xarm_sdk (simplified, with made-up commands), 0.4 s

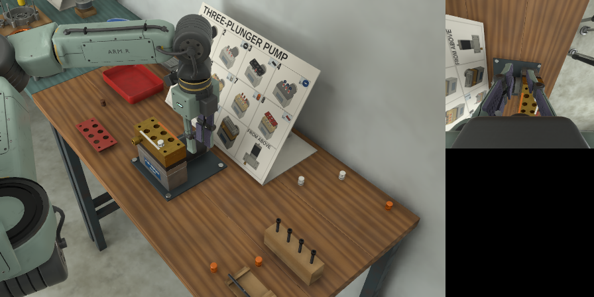R 624 143 155, -1 0 -100, -98 -19 1, 26. Base. Camera 258 -492 826, 41 60 -69, 82 -57 -1
arm.set_servo_cartesian([624.4, 143.3, 155.1, 179.5, 0.0, -79.0])
arm.set_gripper_position(181)
base.move(0.0, 0.0, 0.0)

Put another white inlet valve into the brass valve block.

arm.set_servo_cartesian([690.5, 74.6, 127.0, 180.1, -0.2, -70.9])
base.move(-0.1, 0.1, 0.0)
